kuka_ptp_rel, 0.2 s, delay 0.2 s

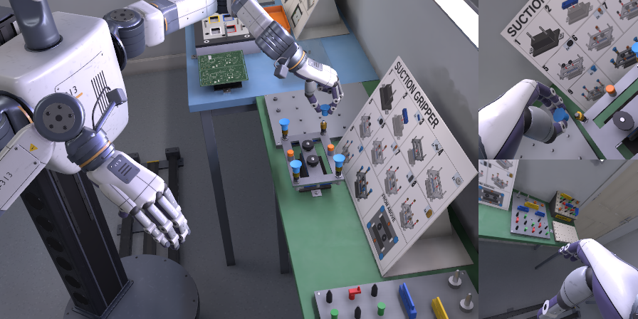R joints 89 63 -55 123 76 -99 54, 478 -263 1128, 0 0 -100, 100 0 0, 96, tips 15 -12 123, 21 106 124, 4 106 125, -13 107 122, -28 104 102. L joints 79 74 -82 118 48 -73 70, 539 367 946, 6 3 -100, -94 -35 -7, 12, tips 14 -34 123, 24 -63 125, 6 -60 124, -10 -43 56, -22 -42 51. Torso joints 657. Base. Camera 934 -709 1754, -40 65 -64, 89 45 -10

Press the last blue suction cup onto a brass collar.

R: PTP_REL {A1 -0.34, A2 0.29, A3 -0.06, A4 0.16, A5 -0.15, A6 0.38, A7 -0.05}
L: PTP_REL {A1 -0.97, A2 -0.50, A3 0.58, A4 0.17, A5 -0.85, A6 -0.46, A7 0.61}
L: GRIP(0.0)
SET_torso({t1 2.1})
